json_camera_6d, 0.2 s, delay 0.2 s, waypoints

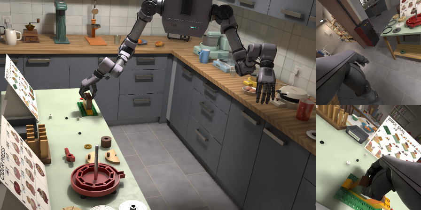R -409 -43 1973, -10 91 40, -92 6 -38, 25, tips 14 23 124, 22 63 124, 5 63 123, -12 43 56, -28 40 51. L 478 -41 1594, -10 91 40, 16 -38 91, 96, tips 15 12 123, 26 -105 124, 5 -106 125, -16 -106 122, -40 -102 103. Base. Camera 1730, 10 -91 -40
{"right": {"position": [-0.409, -0.043, 1.973], "rotation": [0.371, 0.408, -0.834, -0.923, 0.062, -0.380], "gripper": 0.025, "thumb": [0.014, 0.023, 0.124], "index": [0.022, 0.063, 0.124], "middle": [0.005, 0.063, 0.123], "ring": [-0.012, 0.043, 0.056], "little": [-0.028, 0.040, 0.051]}, "left": {"position": [0.478, -0.041, 1.594], "rotation": [-0.982, -0.156, 0.102, 0.155, -0.383, 0.911], "gripper": 0.096, "thumb": [0.015, 0.012, 0.123], "index": [0.026, -0.105, 0.124], "middle": [0.005, -0.106, 0.125], "ring": [-0.016, -0.106, 0.122], "little": [-0.040, -0.102, 0.103]}, "base": [0.000, 0.000, 0.000]}

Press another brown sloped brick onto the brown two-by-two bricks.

{"right": {"position": [-0.407, -0.042, 1.976], "rotation": [0.370, 0.410, -0.834, -0.924, 0.064, -0.378], "gripper": 0.010, "thumb": [0.015, 0.035, 0.121], "index": [0.022, 0.059, 0.123], "middle": [0.005, 0.058, 0.122], "ring": [-0.012, 0.043, 0.056], "little": [-0.027, 0.039, 0.051]}, "left": {"position": [0.479, -0.042, 1.594], "rotation": [-0.983, -0.155, 0.102, 0.155, -0.383, 0.910], "gripper": 0.096, "thumb": [0.015, 0.012, 0.123], "index": [0.026, -0.105, 0.124], "middle": [0.005, -0.106, 0.125], "ring": [-0.016, -0.106, 0.122], "little": [-0.040, -0.102, 0.103]}, "base": [0.000, 0.000, 0.000]}
